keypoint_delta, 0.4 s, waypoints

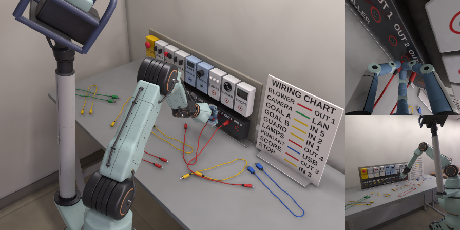R 180 957 1297, 62 60 50, 78 -39 -49, 6, tips 0 -13 145, 6 3 143, -12 7 146. Base. Camera 1044, 0 59 81, 100 1 0

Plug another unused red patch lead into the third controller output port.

R504500503504497497494502503t500504498i500500500m504495497 B500500500
